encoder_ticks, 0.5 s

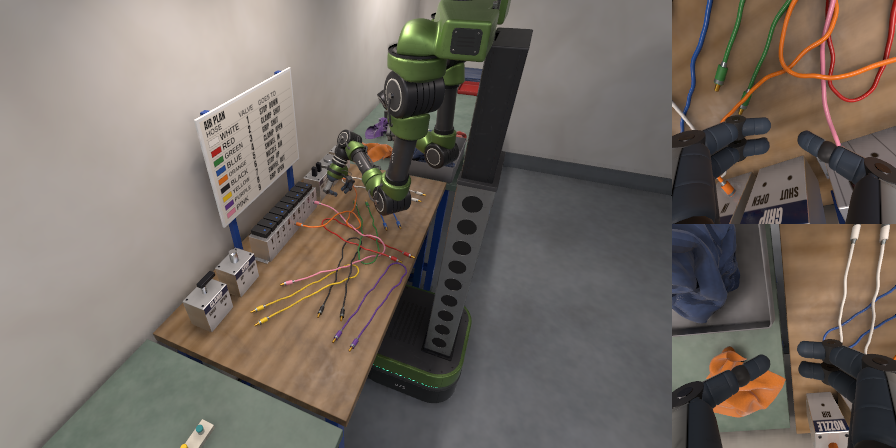R joints 29 -12 133 -38 -101 -134, 299 -422 173, -10 0 -99, 0 100 0, 26, tips 0 -22 130, 12 21 131, -12 21 131. L joints -43 4 101 -36 -108 -90, 406 -21 83, -4 -10 -99, 54 84 -10, 26, tips 0 22 130, 12 -21 130, -12 -21 130. Torso joints 707. Base. Camera -145 1180 969, 34 -71 -62, -91 -41 -3
2372,1913,3556,1621,903,518,26,0,-22,130,12,21,131,-12,21,131,1555,2098,3198,1644,822,1028,26,0,22,130,12,-21,130,-12,-21,130,707,0,0,2048

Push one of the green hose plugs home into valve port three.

2372,1914,3555,1621,902,519,27,0,-22,130,12,22,131,-12,22,131,1382,2046,3177,1569,943,961,26,0,22,130,12,-22,131,-12,-22,131,707,0,0,2048
